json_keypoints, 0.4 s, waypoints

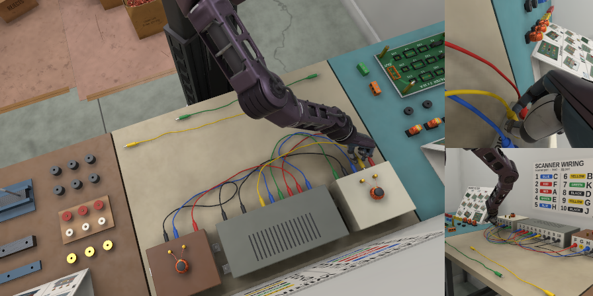R 603 -30 40, 54 -29 -79, 48 88 0, 4, tips 13 28 104, 13 52 105, 6 37 55, -8 36 49, -18 34 45. Base. Camera 544 -514 965, -28 23 -93, 72 69 -5
{"arm": {"points": [538.4, 4.7, 134.7, 597.3, -41.1, 40.0, 608.8, -19.9, 40.0], "thumb": [13.0, 27.6, 104.1], "index": [13.3, 51.7, 105.3], "middle": [5.9, 37.0, 55.5], "ring": [-8.4, 35.6, 49.0], "little": [-18.5, 34.1, 44.5]}, "base": [0.0, 0.0, 0.000]}

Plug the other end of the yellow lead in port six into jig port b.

{"arm": {"points": [529.4, 5.7, 131.7, 589.9, -39.1, 37.4, 601.2, -16.4, 37.2], "thumb": [13.0, 26.7, 104.1], "middle": [4.9, 37.0, 58.5], "ring": [-8.3, 34.6, 54.3], "little": [-17.5, 32.1, 47.5]}, "base": [-0.6, 0.5, 0.000]}
